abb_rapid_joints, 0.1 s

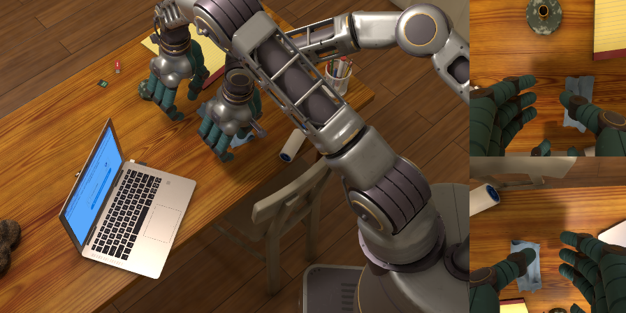R joints -42 86 31 67 -57 57 -42, 438 539 98, 5 5 -100, -68 73 0, 46, tips 0 -39 232, 37 36 235, 0 35 235, -37 36 235. L joints 45 41 3 86 -24 43 106, 558 696 114, -2 -2 -100, 68 -73 1, 45, tips 0 38 232, 37 -35 235, 0 -35 235, -37 -35 235. Torso joints 145. Camera -635 497 1679, 54 2 -84, 6 -100 2
T_ROB_R: MoveAbsJ [-41.5,86.4,30.8,66.9,-56.6,57.0,-42.4], vmax, fine, tool0;
T_ROB_R: g_MoveTo 45.8;
T_ROB_R: Set_thumb [0.0,-38.6,231.7];
T_ROB_R: Set_index [36.8,35.8,234.8];
T_ROB_R: Set_middle [0.0,35.4,234.7];
T_ROB_R: Set_ring [-36.8,35.8,234.6];
T_ROB_L: MoveAbsJ [44.9,40.8,2.8,85.7,-23.9,43.4,106.2], vmax, fine, tool0;
T_ROB_L: g_MoveTo 45.1;
T_ROB_L: Set_thumb [0.0,38.3,232.3];
T_ROB_L: Set_index [36.8,-35.3,234.9];
T_ROB_L: Set_middle [0.0,-35.1,234.8];
T_ROB_L: Set_ring [-36.8,-35.4,234.8];
Set_torso [145.4];

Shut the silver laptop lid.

T_ROB_R: MoveAbsJ [-41.2,85.8,30.3,67.9,-56.4,56.5,-40.5], vmax, fine, tool0;
T_ROB_R: g_MoveTo 46.4;
T_ROB_R: Set_thumb [0.0,-38.8,231.6];
T_ROB_R: Set_index [36.9,35.3,234.8];
T_ROB_R: Set_middle [0.0,36.4,234.8];
T_ROB_R: Set_ring [-36.9,35.3,234.5];
T_ROB_L: MoveAbsJ [45.0,39.6,2.9,86.4,-24.3,44.1,104.9], vmax, fine, tool0;
T_ROB_L: g_MoveTo 47.6;
T_ROB_L: Set_thumb [0.0,40.3,232.3];
T_ROB_L: Set_index [36.9,-37.3,234.9];
T_ROB_L: Set_middle [0.0,-37.1,234.8];
T_ROB_L: Set_ring [-36.9,-37.4,234.8];
